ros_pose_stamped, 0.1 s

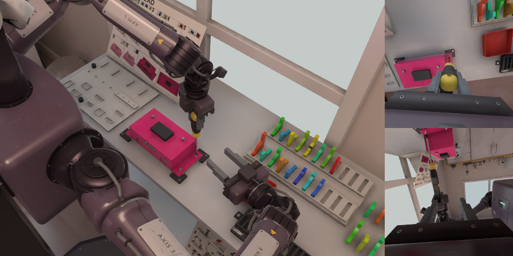R 374 -269 237, 14 99 -6, -99 14 4, 50. L 453 -112 192, 0 0 -100, -23 -97 0, 31. Base. Camera -76 -599 1038, 46 44 -77, 69 -73 0
right_pose: {position: {x: 0.3739, y: -0.2691, z: 0.2370}, orientation: {x: -0.465, y: 0.559, z: 0.462, w: 0.508}}
right_gripper: {position: 0.0503}
left_pose: {position: {x: 0.4525, y: -0.1120, z: 0.1921}, orientation: {x: 0.993, y: -0.117, z: 0.001, w: 0.000}}
left_gripper: {position: 0.0312}
base: {forward: 0.0000, left: 0.0000, turn_left: 0.000}

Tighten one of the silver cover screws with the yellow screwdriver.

right_pose: {position: {x: 0.3739, y: -0.2692, z: 0.2367}, orientation: {x: -0.465, y: 0.559, z: 0.463, w: 0.508}}
left_pose: {position: {x: 0.4536, y: -0.1123, z: 0.1904}, orientation: {x: 0.934, y: -0.358, z: 0.000, w: 0.000}}
left_gripper: {position: 0.0001}
